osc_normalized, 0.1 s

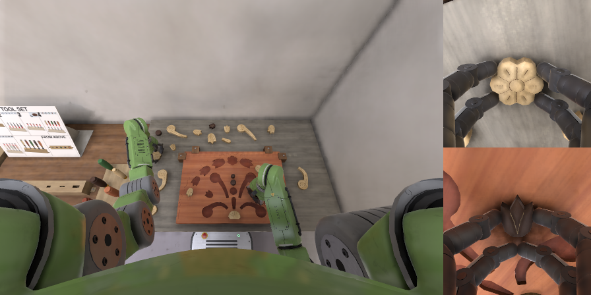R 292 -161 50, -1 2 -100, -82 -58 0, 28, tips 18 -21 147, 18 22 146, -18 7 142, -18 -7 142. L 517 362 19, 0 0 -100, 95 -30 0, 37, tips 18 26 146, 18 -27 146, -18 -26 147, -18 27 146. Base. Head 0 60. Camera 98 1 842, 50 0 -87, 0 -100 0

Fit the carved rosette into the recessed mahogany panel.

[0.002, -0.001, 0.007, 0.000, 0.000, 0.000, 0.52, 0.000, -0.012, 0.002, 0.000, 0.011, 0.001, 0.000, 0.011, 0.004, 0.000, -0.011, 0.005, 0.004, 0.004, 0.000, 0.000, 0.000, 0.000, 0.48, 0.000, -0.040, -0.006, 0.000, 0.063, -0.012, 0.000, 0.061, -0.012, 0.000, -0.062, -0.006, 0.000, 0.000, 0.000, 0.000, 0.000]
